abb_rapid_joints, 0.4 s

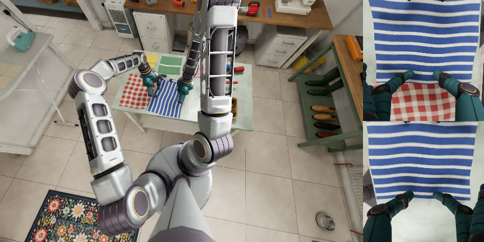R joints 11 37 -21 123 19 10 3, 520 -389 49, 11 11 -99, 64 -76 -2, 60, tips 0 -46 232, 37 165 206, 0 42 235, -37 165 206. L joints -14 79 22 64 -38 59 -1, 696 -242 45, -15 -9 -98, -65 76 2, 59, tips 0 45 232, 37 -164 206, 0 -42 234, -37 -164 206. Torso joints 224. Camera 25 -37 1040, 29 -21 -93, -58 -82 0
T_ROB_R: MoveAbsJ [11.3,36.7,-21.4,123.3,19.2,10.3,2.9], vmax, fine, tool0;
T_ROB_R: g_MoveTo 59.6;
T_ROB_R: Set_thumb [0.0,-45.6,232.0];
T_ROB_R: Set_index [36.8,164.5,206.4];
T_ROB_R: Set_middle [0.0,42.2,234.5];
T_ROB_R: Set_ring [-36.8,164.5,206.4];
T_ROB_L: MoveAbsJ [-14.2,78.7,21.7,64.2,-37.9,58.8,-1.0], vmax, fine, tool0;
T_ROB_L: g_MoveTo 59.0;
T_ROB_L: Set_thumb [0.0,45.3,231.9];
T_ROB_L: Set_index [36.8,-164.0,206.2];
T_ROB_L: Set_middle [0.0,-42.0,234.3];
T_ROB_L: Set_ring [-36.8,-164.0,206.2];
Set_torso [224.0];

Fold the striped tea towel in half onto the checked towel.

T_ROB_R: MoveAbsJ [15.2,38.6,-17.9,122.9,19.5,7.5,1.4], vmax, fine, tool0;
T_ROB_R: Set_thumb [0.0,-45.6,232.1];
T_ROB_R: Set_index [36.9,164.6,206.6];
T_ROB_R: Set_middle [0.0,42.6,234.6];
T_ROB_R: Set_ring [-36.9,164.6,206.6];
T_ROB_L: MoveAbsJ [-13.9,80.1,21.0,64.1,-38.3,56.8,-1.2], vmax, fine, tool0;
T_ROB_L: g_MoveTo 59.6;
T_ROB_L: Set_thumb [0.0,45.8,232.0];
T_ROB_L: Set_index [36.9,-164.1,206.1];
T_ROB_L: Set_middle [0.0,-42.4,234.4];
T_ROB_L: Set_ring [-36.9,-164.1,206.1];
